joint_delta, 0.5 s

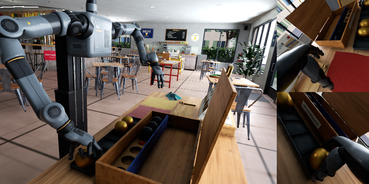R joints -34 78 -29 95 11 10 44, 300 -482 50, 0 0 -100, 94 35 0, 92, tips 17 -7 123, 29 101 125, 6 101 124, -13 40 67. L joints 63 95 -105 132 37 -15 37, 440 230 223, 0 0 -100, -71 71 0, 89, tips 17 6 124, 28 -100 125, 6 -100 125, -13 -40 66. Torso joints 813. Base. Camera 658 -1014 495, -26 93 -26, 96 29 6

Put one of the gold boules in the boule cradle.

R500500500500500500500476t500514500i499489500m500490500r500500500 L500500500500500500500499t500499500i500501500m500500500r500500500
